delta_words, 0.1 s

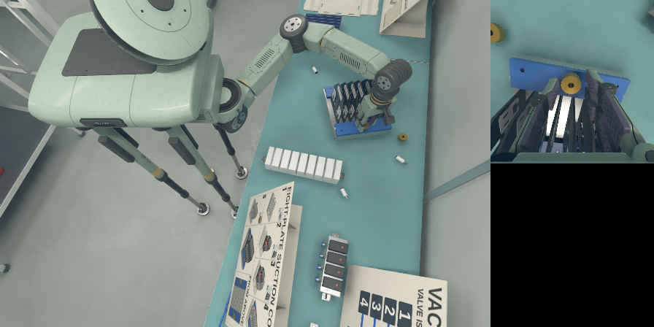R 329 858 497, 0 100 0, -97 0 -26, 37. Base. Camera 947, -12 91 39, 99 13 0

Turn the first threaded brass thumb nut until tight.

R up 1 ccw 29
